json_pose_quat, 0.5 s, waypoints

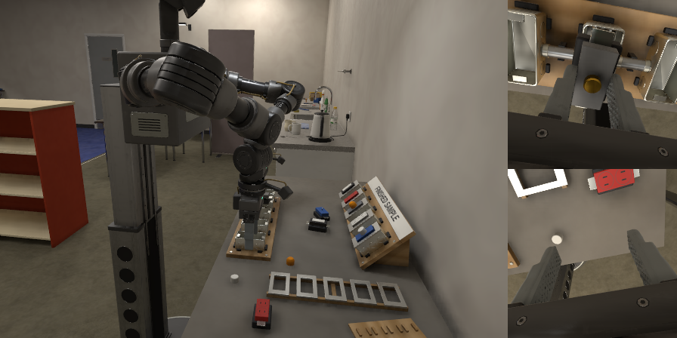R 387 -365 206, 0 0 -100, 2 -100 0, 70. L 346 144 133, 6 0 -100, -5 -100 -1, 32. Base. Camera 500 -1132 619, -14 95 -29, 99 15 2
{"right": {"position": [0.387, -0.365, 0.206], "rotation": [0.002, -1.000, -0.010, -0.001], "gripper": 0.070}, "left": {"position": [0.346, 0.144, 0.133], "rotation": [0.003, -0.999, 0.026, -0.030], "gripper": 0.032}, "base": [0.000, 0.000, 0.000]}

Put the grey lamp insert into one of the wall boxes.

{"right": {"position": [0.387, -0.364, 0.207]}, "left": {"position": [0.339, 0.134, 0.110], "rotation": [0.001, -0.999, -0.009, -0.033], "gripper": 0.021}}
